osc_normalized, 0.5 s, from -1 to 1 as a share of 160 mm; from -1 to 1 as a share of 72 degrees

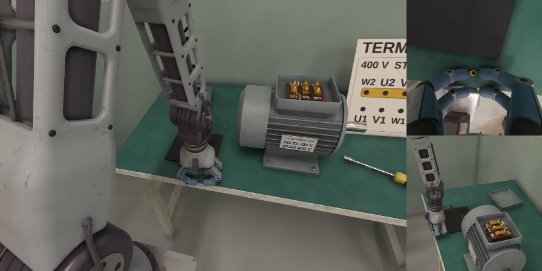R 635 -71 -3, 0 0 -100, 17 -99 0, 15, tips 19 -16 130, 18 16 130, -18 16 130, -18 -16 130. Base. Camera 275 -215 535, 70 23 -68, 25 -96 -7

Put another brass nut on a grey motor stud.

[0.000, 0.000, 0.000, 0.000, 0.000, 0.000, 0.89, 0.000, 0.016, -0.002, 0.000, -0.022, 0.006, 0.000, -0.048, -0.001, 0.000, 0.054, -0.001, 0.000, 0.000, 0.000]
